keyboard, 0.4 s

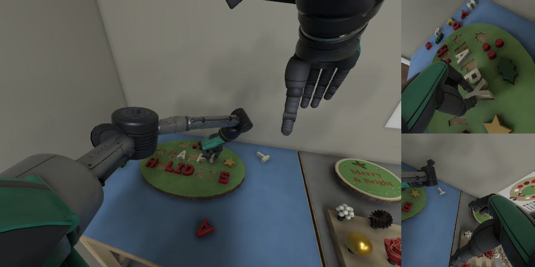R 157 141 271, 0 100 0, 55 0 84, 96, tips 15 -12 123, 21 106 124, 4 106 125, -13 107 122, -28 104 102. L 24 468 534, -1 100 0, 95 1 -31, 1, tips 15 -34 124, 17 -55 125, 7 -45 63, -10 -43 56, -22 -42 51. Base. Head 33 29. Camera 521, -2 55 84, 100 4 0

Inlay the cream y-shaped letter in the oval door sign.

L> a1 f6 s5 i1 q3 j1 x1
